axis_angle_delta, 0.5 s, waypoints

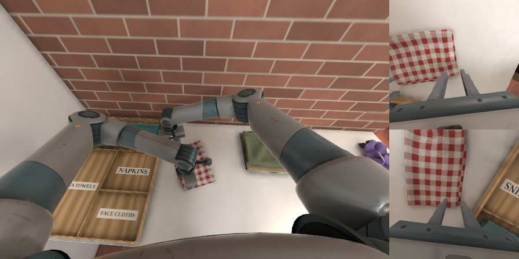R 583 58 862, -1 0 -100, -14 99 0, 43. L 369 -5 881, 0 0 -100, -98 -19 0, 41. Base. Head -7 51. Camera 133 -8 1578, 63 -7 -78, -11 -99 0

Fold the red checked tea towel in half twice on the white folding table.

right position: 0.3 0.8 -0.3; rotation: -0.03 -0.14 0.99 3.0
left position: 0.0 0.0 0.0
base: 0.0 0.0 0.0
